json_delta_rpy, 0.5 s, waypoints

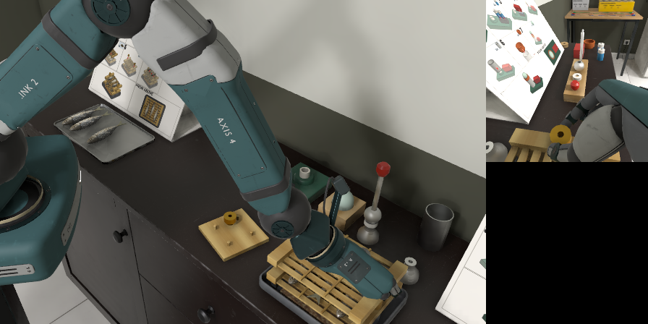R 651 -139 963, 51 39 -76, 48 -87 -13, 12, tips 16 28 124, 15 65 125, 7 45 62. Base. Camera 343 -625 1597, 12 79 -60, 99 -15 1

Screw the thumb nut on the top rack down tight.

{"arm": {"position": {"x": -2.0, "y": 0.3, "z": -2.0}, "rotation": {"roll": 7.2, "pitch": -12.2, "yaw": -8.4}, "grip": 0.00, "thumb": {"thumb_x": 2.2, "thumb_y": 13.0, "thumb_z": -3.3}, "index": {"index_x": 1.9, "index_y": -14.9, "index_z": -5.0}, "middle": {"middle_x": 0.0, "middle_y": -0.9, "middle_z": 0.9}}}
